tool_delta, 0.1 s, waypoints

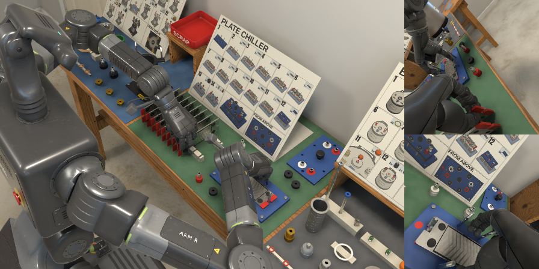R 141 1058 772, -2 100 2, 76 0 64, 60, tips 15 8 124, 24 83 126, 6 83 126, -10 43 56, -22 42 51. L -61 1050 899, 11 99 9, -65 0 76, 1, tips 15 -38 125, 24 -55 126, 7 -55 126, -10 -41 66, -21 -39 60. Base. Camera 1103, 0 75 67, 100 0 0

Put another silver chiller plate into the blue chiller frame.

R504500453500500500515t500492500i500509500m500509500r500500503l500499503 L500500500500500500499t501494497i500503499m500503499r500500499l499500499 B500501499
